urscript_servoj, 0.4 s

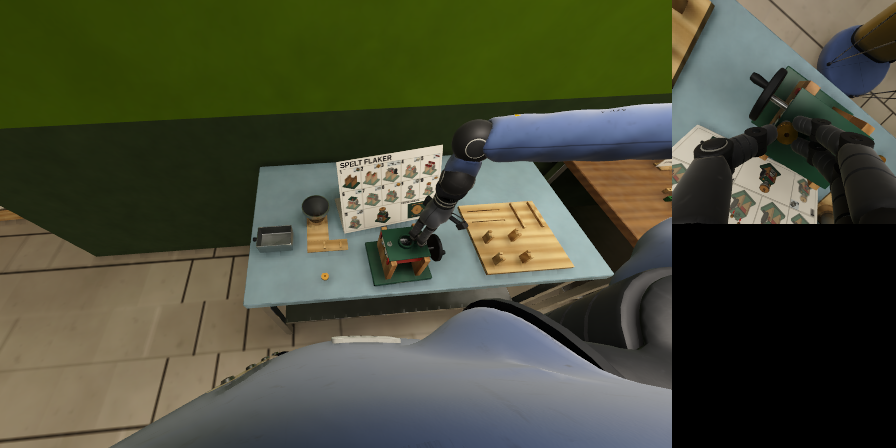R joints 87 70 -111 133 -73 -17 34, 472 -392 176, 0 0 -100, -45 89 0, 17, tips 0 -19 177, 15 20 178, -15 20 178. Torso joints 918. Base. Camera 123 -24 887, 53 -11 -84, -20 -98 0
servoj([1.5220, 1.2255, -1.9395, 2.3210, -1.2762, -0.2939, 0.5855])
rq_move(226)
set_thumb([0.000, -0.019, 0.177])
set_index([0.015, 0.020, 0.178])
set_middle([-0.015, 0.020, 0.178])
set_torso([0.918])
set_base([0.000, 0.000, 0.0000])

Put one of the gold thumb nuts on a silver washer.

servoj([1.4894, 1.2309, -1.9052, 2.3238, -1.2849, -0.3048, 1.1225])
rq_move(251)
set_thumb([0.000, -0.011, 0.174])
set_index([0.015, 0.014, 0.176])
set_middle([-0.015, 0.015, 0.176])
set_base([0.000, 0.000, 0.0002])
